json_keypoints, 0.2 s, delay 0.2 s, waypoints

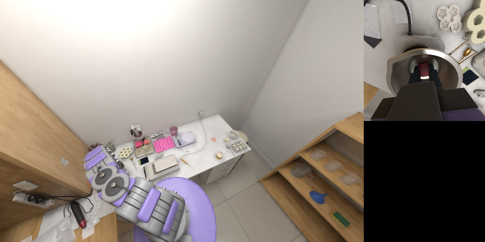R 528 -350 91, -1 0 -100, -25 -97 0, 24. Base. Head -89 46. Camera -23 56 1130, 1 -70 -72, -100 -2 0
{"arm": {"points": [529.2, -349.9, 210.8, 533.9, -328.9, 90.8, 522.8, -371.1, 90.9]}, "base": [0.0, 0.0, 0.000], "head": [-1.550, 0.799]}

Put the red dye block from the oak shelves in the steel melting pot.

{"arm": {"points": [529.2, -349.9, 210.4, 535.5, -323.0, 90.4, 521.3, -376.9, 90.4]}, "base": [0.0, -0.1, 0.000], "head": [-1.542, 0.801]}
